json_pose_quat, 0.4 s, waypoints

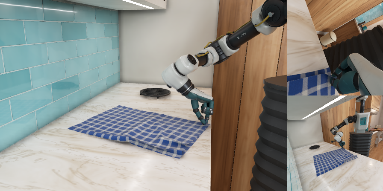R 187 -320 23, 2 34 -94, -96 26 7, 0, tips 15 42 123, 17 52 125, 7 45 63, -10 43 56, -22 42 51. Camera 825 321 376, -47 -84 -27, -87 49 0
{"arm": {"position": [0.187, -0.320, 0.023], "rotation": [0.115, -0.596, 0.784, 0.132], "gripper": 0.000, "thumb": [0.015, 0.042, 0.123], "index": [0.017, 0.052, 0.125], "middle": [0.007, 0.045, 0.063], "ring": [-0.010, 0.043, 0.056], "little": [-0.022, 0.042, 0.051]}}

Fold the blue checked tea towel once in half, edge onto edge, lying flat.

{"arm": {"position": [0.181, -0.323, 0.027], "thumb": [0.018, 0.063, 0.113], "index": [0.021, 0.030, 0.113], "ring": [-0.010, 0.042, 0.056]}}
